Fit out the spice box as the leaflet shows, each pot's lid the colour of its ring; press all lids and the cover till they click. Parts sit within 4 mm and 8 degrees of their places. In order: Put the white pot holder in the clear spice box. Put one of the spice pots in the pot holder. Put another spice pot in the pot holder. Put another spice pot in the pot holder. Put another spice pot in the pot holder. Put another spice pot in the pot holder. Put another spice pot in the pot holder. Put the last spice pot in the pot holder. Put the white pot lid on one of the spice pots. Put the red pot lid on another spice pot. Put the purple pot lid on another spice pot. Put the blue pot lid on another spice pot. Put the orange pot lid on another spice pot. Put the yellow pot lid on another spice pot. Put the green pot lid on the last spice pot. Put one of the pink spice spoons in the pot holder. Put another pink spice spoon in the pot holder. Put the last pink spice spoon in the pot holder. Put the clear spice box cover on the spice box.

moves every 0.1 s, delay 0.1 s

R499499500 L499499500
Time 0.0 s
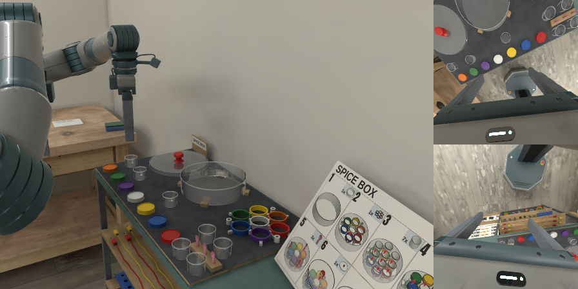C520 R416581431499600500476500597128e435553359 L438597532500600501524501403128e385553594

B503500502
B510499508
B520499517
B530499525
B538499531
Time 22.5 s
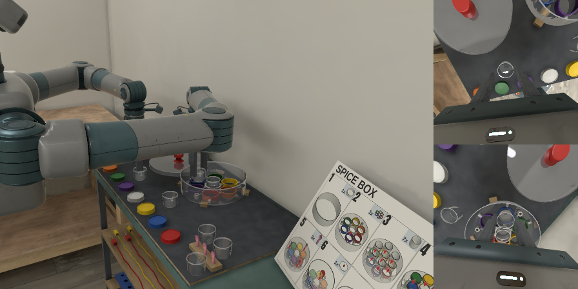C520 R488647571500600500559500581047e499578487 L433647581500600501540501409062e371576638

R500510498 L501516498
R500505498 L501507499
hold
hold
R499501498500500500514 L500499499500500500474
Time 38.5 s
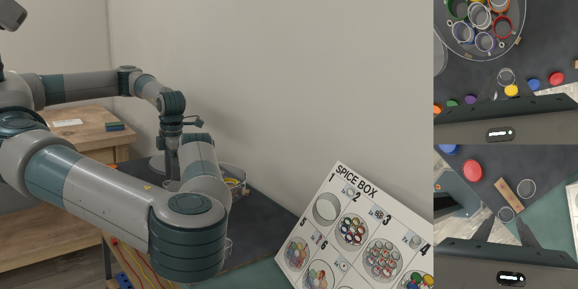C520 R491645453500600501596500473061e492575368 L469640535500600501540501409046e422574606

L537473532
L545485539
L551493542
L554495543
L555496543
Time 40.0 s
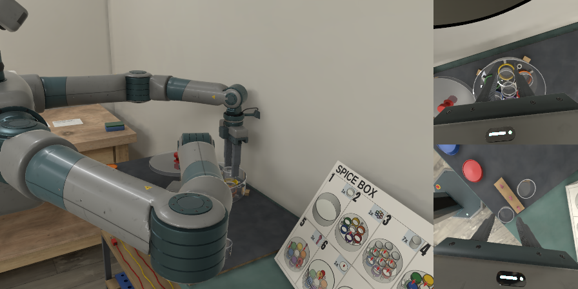C520 R491645453500600501596500473061e492575368 L516645569500600501540501409046e434575591

hold
hold
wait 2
L500501499
R498501500 L501503499
R499511500 L501510499
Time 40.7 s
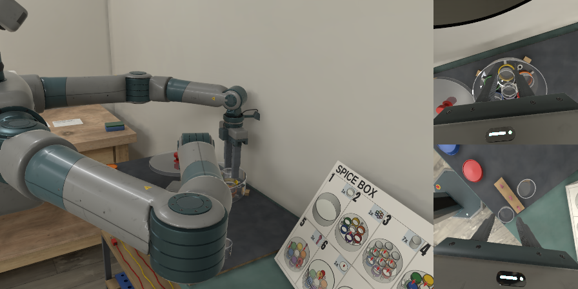C520 R491645453500600501596500473061e492575368 L516646569500600501540501409046e434576591

R499521501 L500515499
R499521501 L499515500
R499515501 L499510500
hold
hold
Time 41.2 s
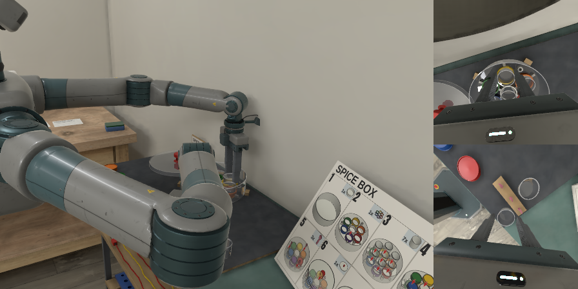C520 R491651453500600500596500473061e492578368 L517651569500600501540501409046e434579590

hold
R499499500500500500474 L499500500500500500514
L499500500500500500508
hold
hold
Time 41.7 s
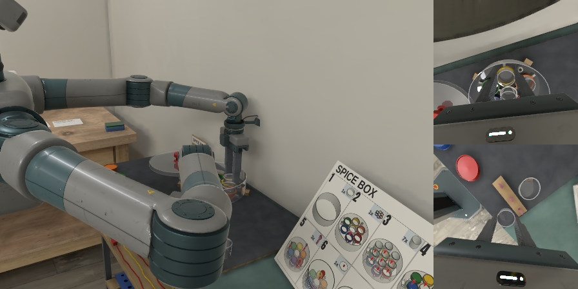C520 R491652453500600501596500473047e492578368 L517651569500600501540501409046e434579589

hold
hold
R499496500 L498497500
R498486501 L498487501
R498472501 L498477501
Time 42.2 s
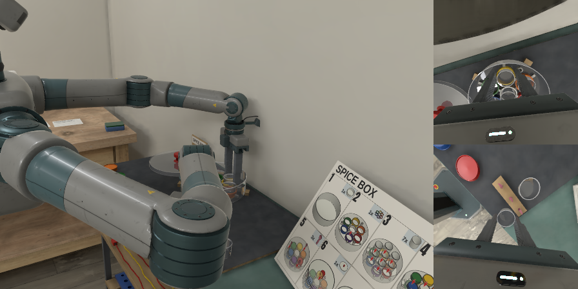C520 R491652453500600501596500473047e492578368 L517651568500600501540501409054e434579589

R498456502 L496469500
R497446502 L491469498
R498450502 L478476493
R498462504e504485507 L462487487
R499477515499499500500 L446494481
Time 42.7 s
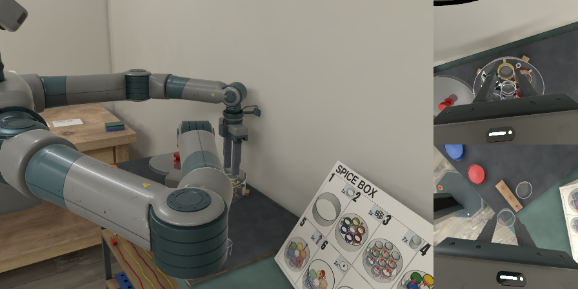C520 R491636453501600501596500473047e492573369 L515642568500600501540501409054e433574592

R500487530499498500500 L436497477
R501494547500497500500 L431497476
R503497559500497500500 L429498477499500501514
R503498568500496500500 L429498476
R501498573500496499500e529496577 L429499474e473499526
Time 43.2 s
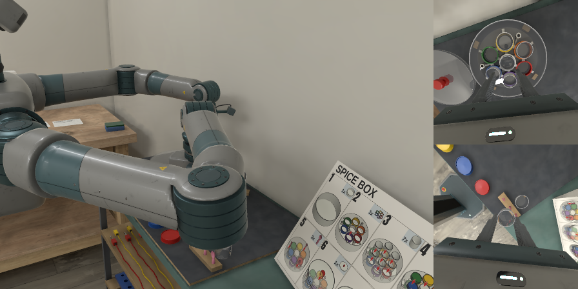C520 R492630466500600500597500475047e501570382 L492640561501600502541501409069e420573608

R500498575501496499500e524497578 L429498473
R501499576501496499500e519497577 L429498473
R502499576501496500500e513498577 L429499474
R502500576501496500500 L430503474
R502500577501496499500 L433515477
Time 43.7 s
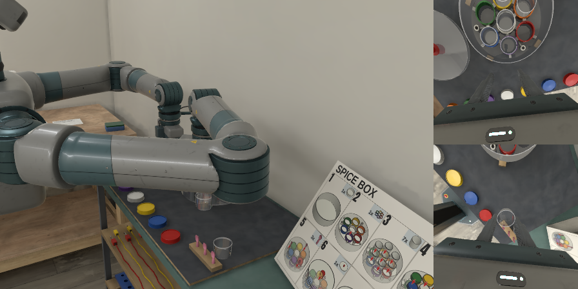C520 R495630495500600500598500481047e511568413 L464639551501600502540501409068e410572618

R501498577501496499500 L439525480
R500499577501496499500 L449530483
R499501577501496499500 L460529486
R500503573501496499500 L475519491
R501507566501496499500 L487510495
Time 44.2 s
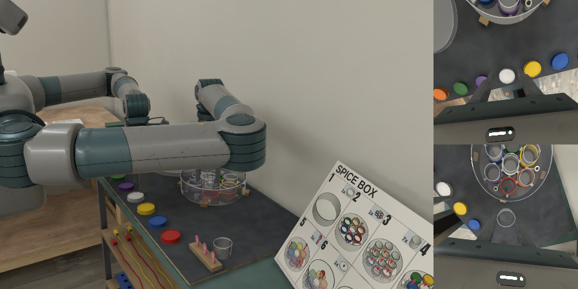C520 R497630526500600500599500486047e513568443 L441648545500600501540501409068e405579621

R502520548
R502533530 L497501498
R502539513
R501536504
R501524500
